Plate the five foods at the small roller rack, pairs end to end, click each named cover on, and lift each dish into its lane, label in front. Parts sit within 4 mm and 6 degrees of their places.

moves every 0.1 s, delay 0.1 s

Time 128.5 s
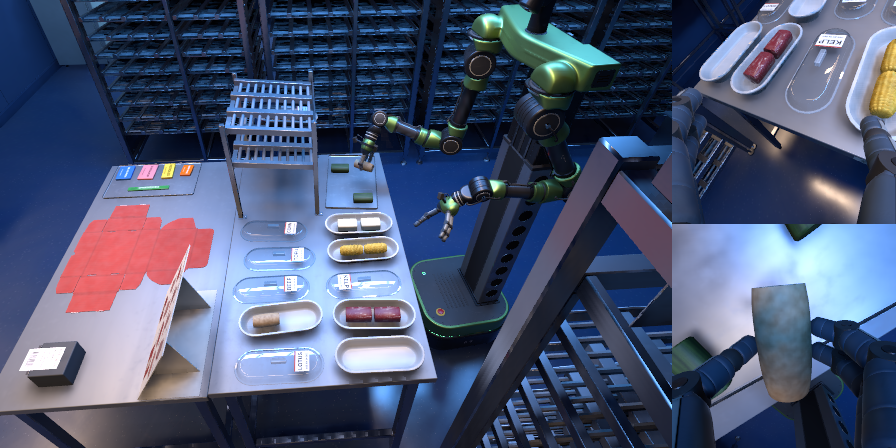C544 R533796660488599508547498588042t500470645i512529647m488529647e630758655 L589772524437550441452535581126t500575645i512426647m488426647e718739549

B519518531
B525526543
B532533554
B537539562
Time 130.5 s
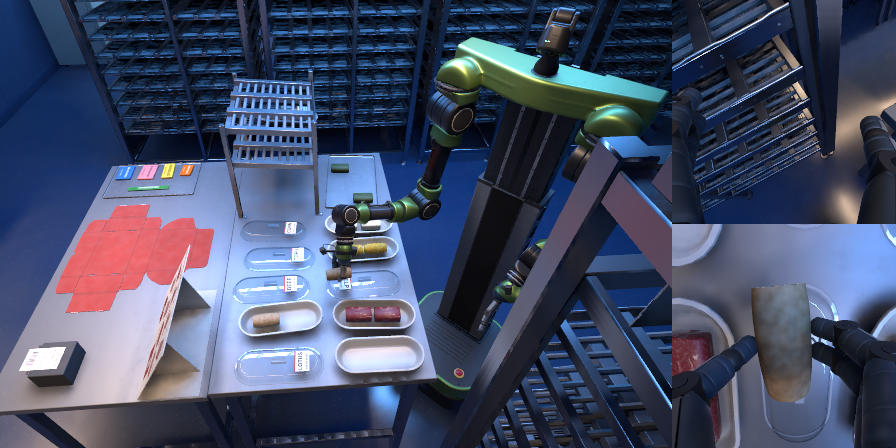C544 R503796493486599499484498599042t500470645i512529647m488529647e583758547 L629772417485550415413535536126t500575645i512426647m488426647e717739515

hold
hold
hold
hold
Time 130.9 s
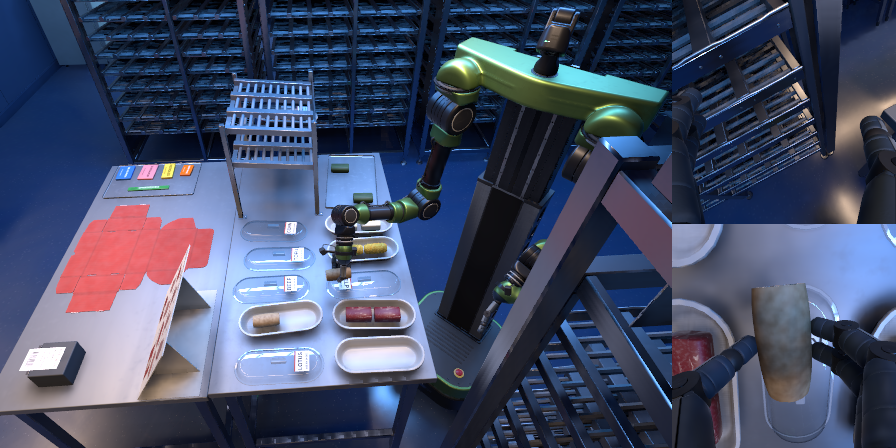C544 R503796492486599500484498599042t500470645i512529647m488529647e583758547 L629772417485551415413534536126t500575645i512426647m488426647e717739515

R494499496
R485500490
R473500480
R462501473
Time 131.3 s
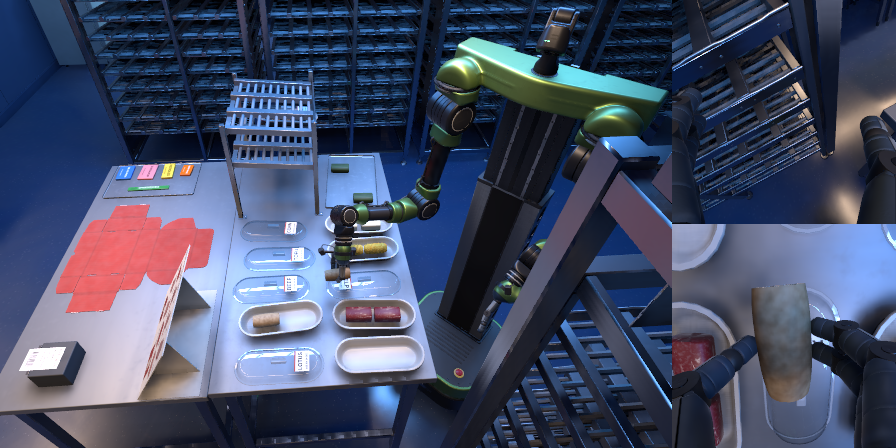C544 R500796490486599500484498599042t500470645i512529647m488529647e579758545 L629772417485551415413534536126t500575645i512426647m488426647e717739515

R453501467
R448501464
R447500462499501500500
R447500461
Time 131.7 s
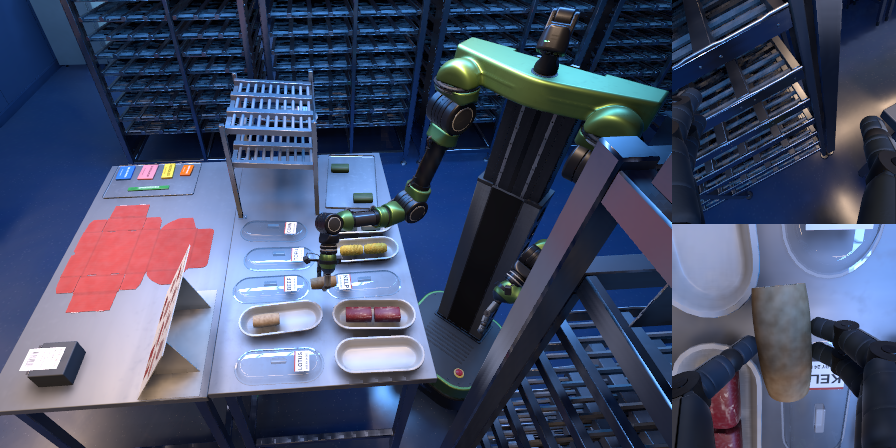C544 R485797480486599500484498599042t500470645i512529647m488529647e563753536 L629772417485551415413535536126t500575645i512426647m488426647e717739515

R447500461
R446500462
R448499463
R452499466
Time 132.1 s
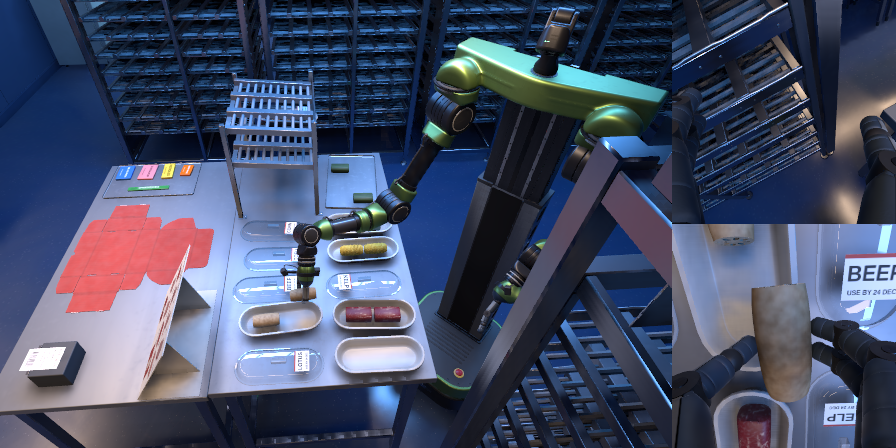C544 R467798467487599500485498599042t500470645i512529647m488529647e545742525 L629772417485551415413535536126t500575645i512426647m488426647e717739515

R462499473
R472499480
R484498489
hold
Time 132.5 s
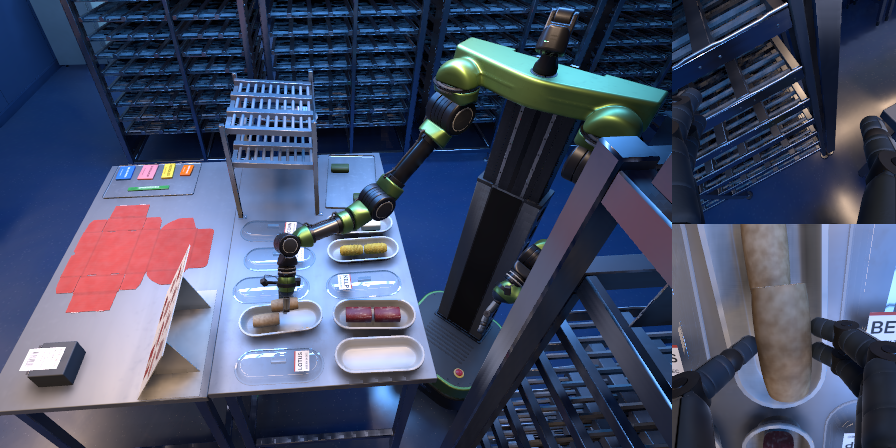C544 R454798458487599500485498599042t500470645i512529647m488529647e533730518 L628772417485551415413535536126t500575645i512426647m488426647e717739515

R499498499
hold
hold
hold
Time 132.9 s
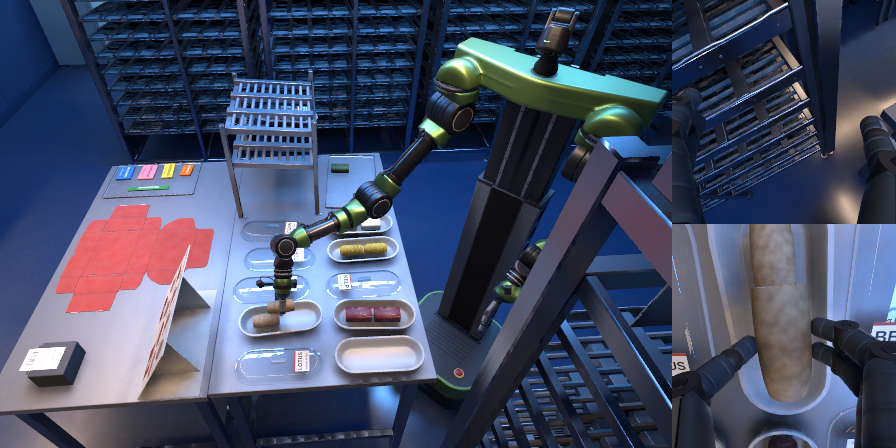C544 R453798457486599499485499599042t500470645i512529647m488529647e532729518 L629772417485551415413535536126t500575645i512426647m488426647e717739515

hold
R501499499
hold
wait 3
R508501501
